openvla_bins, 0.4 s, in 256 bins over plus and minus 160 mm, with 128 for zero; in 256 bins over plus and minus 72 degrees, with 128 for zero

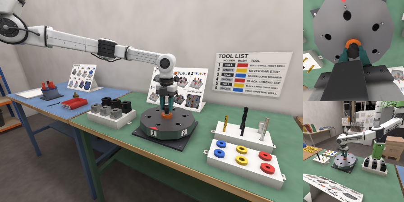R 77 34 712, 4 93 36, -85 -15 50, 34. Base. Camera 415, -4 -93 -36

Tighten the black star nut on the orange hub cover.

128 128 128 129 141 133 0 128 128 128
